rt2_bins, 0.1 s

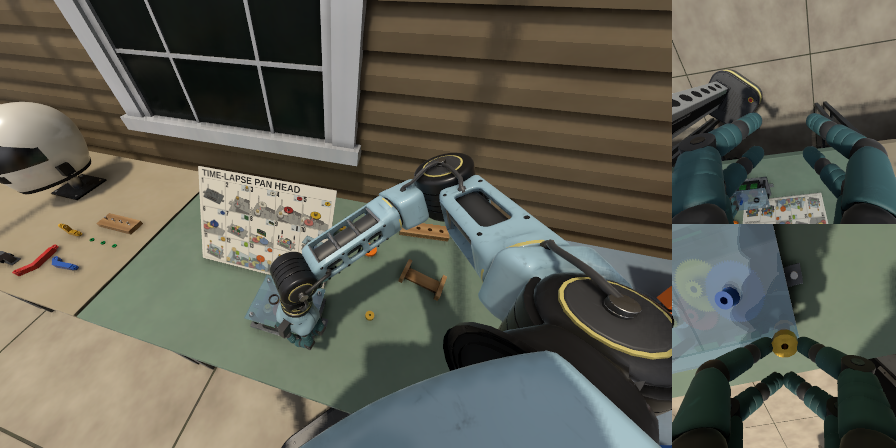R 319 -59 90, -7 9 -99, -86 -51 1, 18, tips 19 -16 131, 19 18 132, -19 6 128, -19 -8 127. L 236 472 372, 0 0 -100, 82 57 0, 40, tips 19 28 131, 19 -28 131, -19 -28 131, -19 27 131. Base. Head -30 48. Camera 119 -38 676, 58 -34 -74, -50 -87 0

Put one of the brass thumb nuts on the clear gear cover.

0 131 128 128 127 128 86 248 128 128 128 128 128 128 128 129 129 128 128 128 128 128 128 128 128 128 163 128 128 128 128 128 128 128 128 128 128 128 128 128 128 128 128 128
